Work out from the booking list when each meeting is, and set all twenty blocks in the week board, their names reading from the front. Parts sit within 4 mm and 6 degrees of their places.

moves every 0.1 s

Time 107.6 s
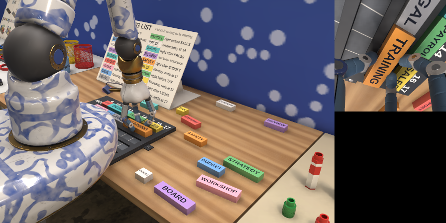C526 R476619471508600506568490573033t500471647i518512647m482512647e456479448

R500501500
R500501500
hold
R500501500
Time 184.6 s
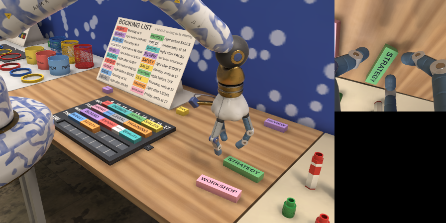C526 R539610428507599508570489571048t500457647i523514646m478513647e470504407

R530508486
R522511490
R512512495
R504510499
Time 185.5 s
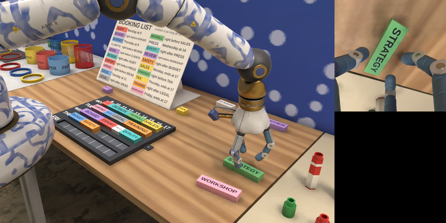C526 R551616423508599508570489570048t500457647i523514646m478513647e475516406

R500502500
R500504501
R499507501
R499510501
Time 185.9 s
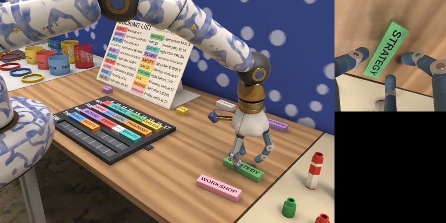C526 R551618423508599508570489570048t500457647i523514646m478513647e475517406

R500511501
R500510501501500500500
R500508501
R500505500
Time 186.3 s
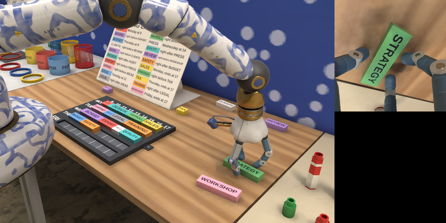C526 R551623423508599509570488570048t500457647i523514646m478513647e476520406

R500503500
hold
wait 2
Rt500507500i497498501m504498500
hold
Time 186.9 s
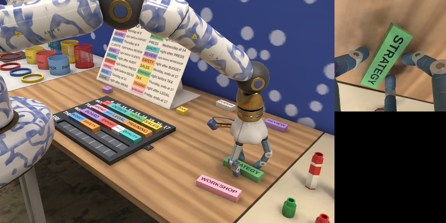C526 R551623423508599509570488570048t500457647i523514646m478513647e476521406

Rt500507500m504498500
Rt500507500i497498500m502498500
Rt500507500
Rt500507500
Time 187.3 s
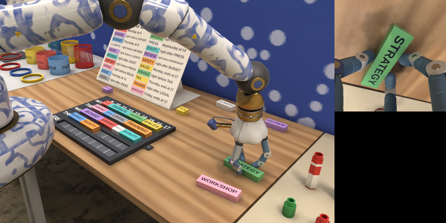C526 R551623423508599509570488570036t500467647i519512647m481511647e476521406

Rt500508499i498499499
Rt500509498i498497499m501498499
Rt500511497i497496498
Rt500511496i497494498m501496498
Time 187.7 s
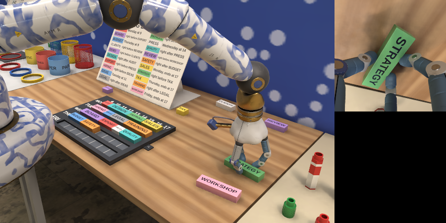C526 R551623423508599509570488570034t500470647i519513647m481512647e476521406

Ri497492497m502494498
Rm502493498
R500499500
R500495500
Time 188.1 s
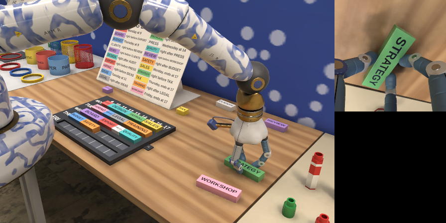C526 R551623423508599509570488570033t500470647i518512647m481512647e476521406

R500490500
R499483500
R497476501
R488473505500499500500
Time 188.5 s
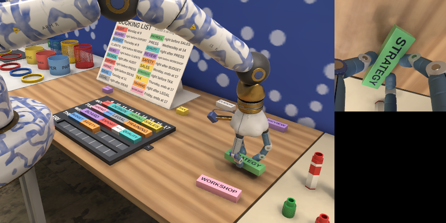C526 R551616423508599509570488570033t500470647i518512646m481511647e475516406

R476474509e485464499
R465482513e482462501
R458491515499499501500e481464505
R455497517
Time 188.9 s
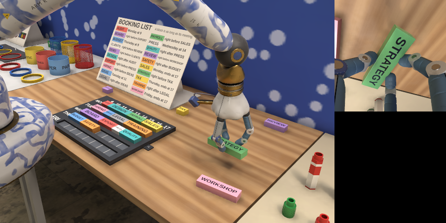C526 R537609428508599508569488571033t500470647i518512646m481511647e467499407

R453499518
R453500518
R454500517499499502500
R453500518
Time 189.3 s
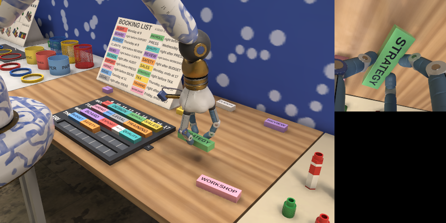C526 R519608435508599508569489571033t500470647i518512646m481511647e458488411

R453500518
R454500517500499501500
R454500517
R454500517499499502500
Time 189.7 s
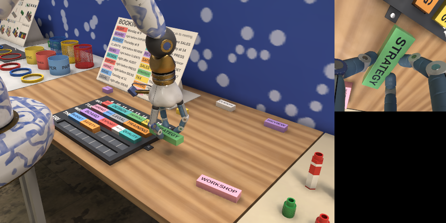C526 R499609442507599507568490573033t500470647i518512646m481511647e450480417

R454500517
R454500517
R453500518500499501500
R454500518
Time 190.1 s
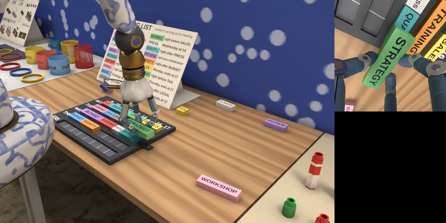C526 R479609450506600507568491573033t500470647i518512646m481511647e440475424

R456501517500499501500
R458505516
R463509514
R475515509499500501500
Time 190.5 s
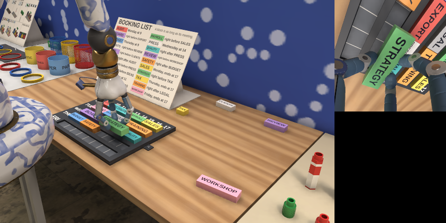C526 R460610457506600507567491574033t500470647i518512646m481511647e433473432

R487519505
R495516502
R499511500
hold
